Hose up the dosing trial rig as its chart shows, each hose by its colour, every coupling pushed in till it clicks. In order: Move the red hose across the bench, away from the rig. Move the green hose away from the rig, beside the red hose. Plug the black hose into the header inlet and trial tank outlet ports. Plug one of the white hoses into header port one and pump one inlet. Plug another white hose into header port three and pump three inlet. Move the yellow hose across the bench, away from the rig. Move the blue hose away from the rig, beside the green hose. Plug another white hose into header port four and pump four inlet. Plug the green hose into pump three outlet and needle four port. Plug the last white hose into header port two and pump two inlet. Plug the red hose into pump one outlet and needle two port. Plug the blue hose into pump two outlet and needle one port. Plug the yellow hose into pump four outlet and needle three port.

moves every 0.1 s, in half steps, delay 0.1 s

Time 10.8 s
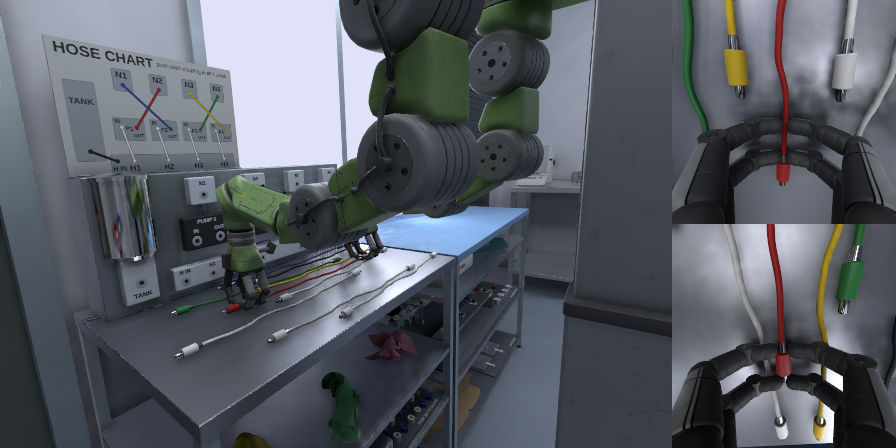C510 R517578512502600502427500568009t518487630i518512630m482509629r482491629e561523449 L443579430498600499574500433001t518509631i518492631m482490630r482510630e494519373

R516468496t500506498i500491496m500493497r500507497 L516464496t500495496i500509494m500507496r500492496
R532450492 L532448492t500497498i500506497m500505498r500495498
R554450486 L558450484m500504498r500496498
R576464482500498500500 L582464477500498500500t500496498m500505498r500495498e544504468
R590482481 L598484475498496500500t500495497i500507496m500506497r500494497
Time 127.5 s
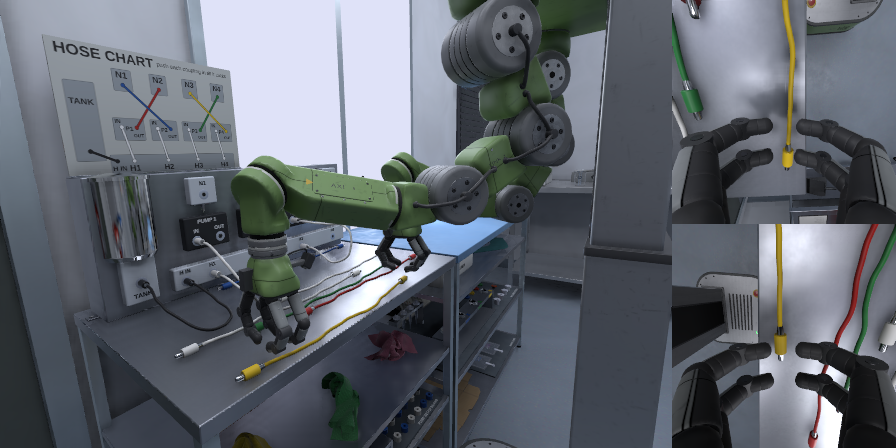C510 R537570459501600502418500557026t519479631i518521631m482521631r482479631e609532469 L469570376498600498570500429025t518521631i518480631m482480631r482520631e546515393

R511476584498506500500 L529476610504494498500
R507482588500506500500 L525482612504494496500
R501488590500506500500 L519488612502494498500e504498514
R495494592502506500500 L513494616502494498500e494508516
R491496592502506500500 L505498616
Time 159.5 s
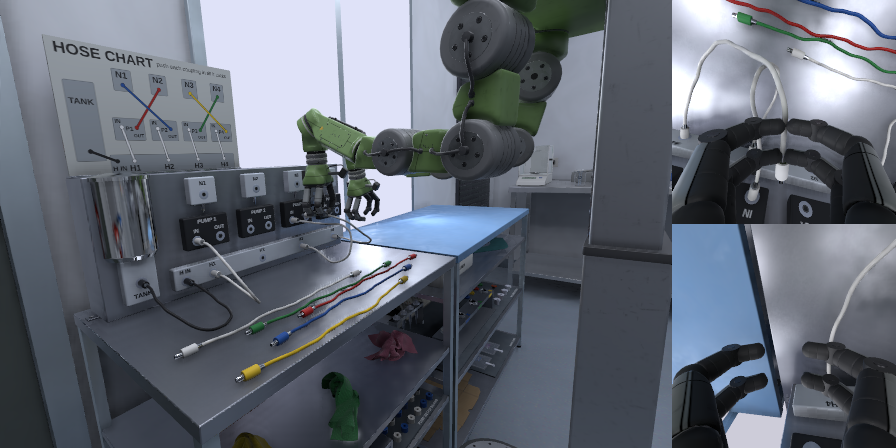C510 R524549544514598515427521435036t518474631i518526631m482526631r482474631e581504497 L486538489502600504457504410001t518510631i518493630m482491631r482508631e533497430

R586476513494522514500 L548504574510514498500
R582486511494524514500 L555506586510516500500
R580492511496524516500e562504486 L555506592512516500500
R578496509496524516500e562504482 L553506592512514498500e504502548
R574496508496522516500e554504480 L549506588512514498500e504502550
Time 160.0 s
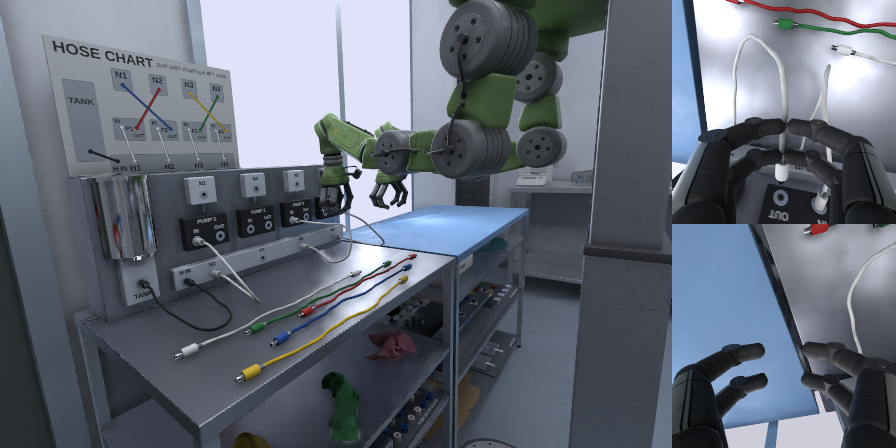C510 R546543548501600508413505450036t518474631i518526631m482526631r482474631e600507494 L499539510505599511445511418001t518510631i518493630m482491631r482508631e535496439

R558496504498518512500 L530512576510510500500
R536494502498512506500 L504516560508506500500
R516498500498506502500 L488520542
L482516526
L484510512
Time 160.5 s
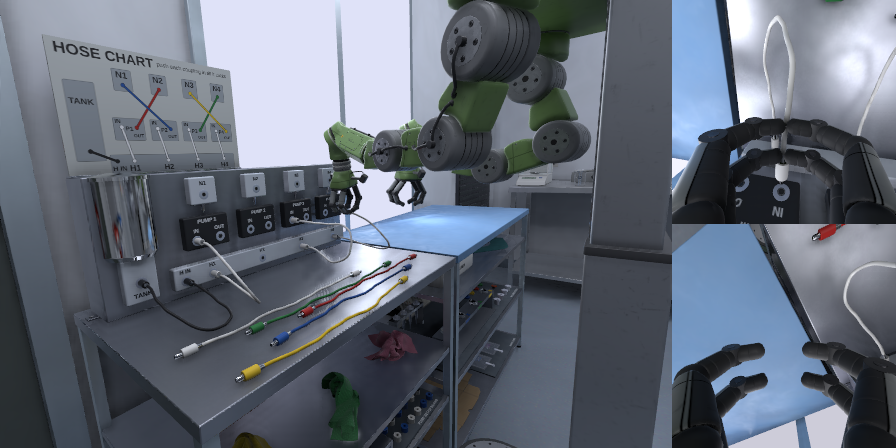C510 R559542549492599507407495463036t518474631i518526631m482526631r482474631e610508490 L505543530507599516438517423000t518510631i518493630m482491631r482508631e534495451

L490504502
L496500498
L498498498502500500500
hold
hold
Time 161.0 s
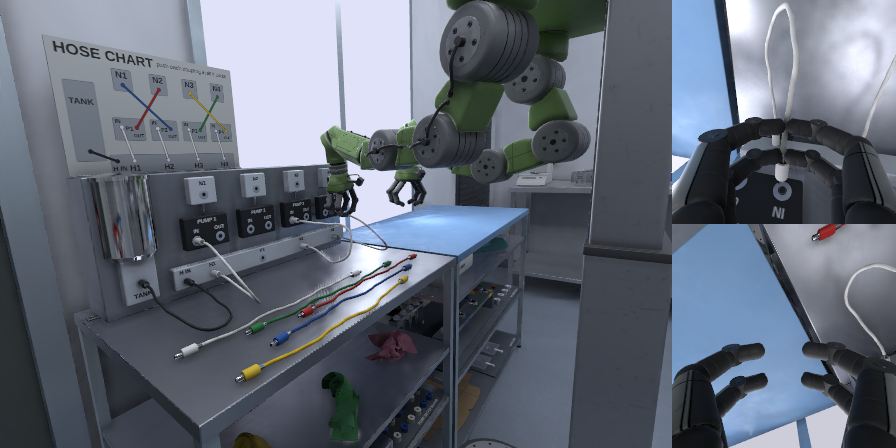C510 R559542549492599506407495463036t518474631i518526631m482526631r482474631e610508490 L502545532507598517438517423000t518510631i518493630m482491631r482508631e533494453

hold
hold
hold
R500498496 L500498494
hold
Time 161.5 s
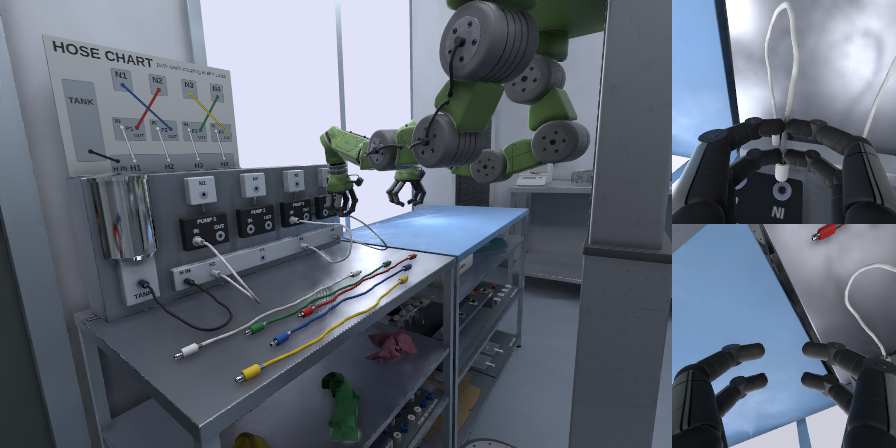C510 R559542549492599506407495463036t518474631i518526631m482526631r482474631e610508490 L502545532507598517438518423000t518510631i518493630m482491631r482508631e533495453

hold
L500498498
hold
hold
L492496504498502498500
L482494510496502496500
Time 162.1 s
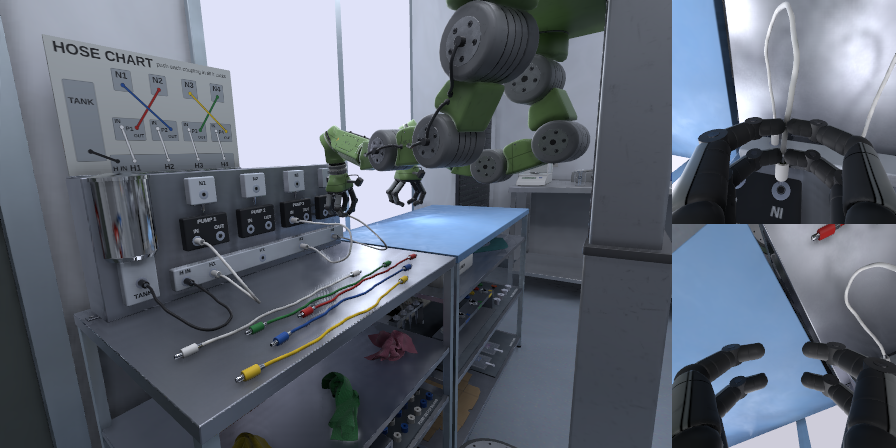C510 R559542549492599506407495463036t518474631i518526631m482526631r482474631e610508490 L502545532507598517438517423000t518510631i518493630m482491631r482508631e533495453

L480494512498502496500
L484498510
L490498506
L494496502
hold
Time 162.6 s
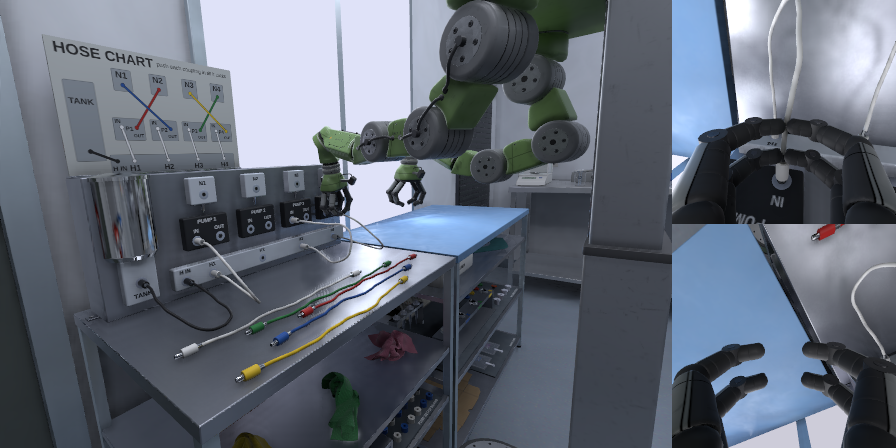C510 R559542549492599506407495463036t518474631i518526631m482526631r482474631e610508490 L498545535510598515437518424000t518510631i518493630m482491631r482508631e528489457

hold
L498498500
hold
hold
L492496504t500492495i500511494m500513493r500488493
